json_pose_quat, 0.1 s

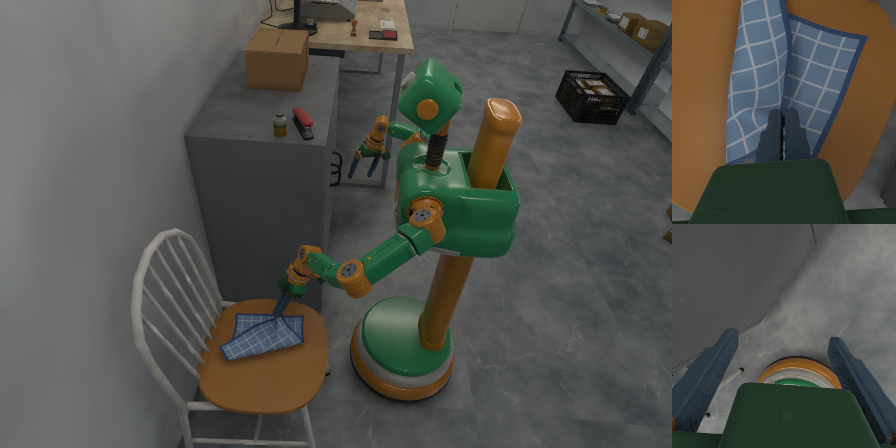R 227 -401 643, 26 0 -97, -84 -50 -22, 80. L 457 205 543, 40 25 -88, 50 -86 -2, 2. Camera 275 954 1592, 2 -74 -67, -100 -6 4
{"right": {"position": [0.227, -0.401, 0.643], "rotation": [0.064, -0.860, 0.494, -0.113], "gripper": 0.080}, "left": {"position": [0.457, 0.205, 0.543], "rotation": [0.071, -0.937, -0.250, -0.234], "gripper": 0.002}}

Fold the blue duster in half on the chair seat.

{"right": {"rotation": [0.065, -0.860, 0.494, -0.113]}, "left": {"position": [0.448, 0.175, 0.536], "rotation": [0.058, -0.947, -0.209, -0.236], "gripper": 0.003}}
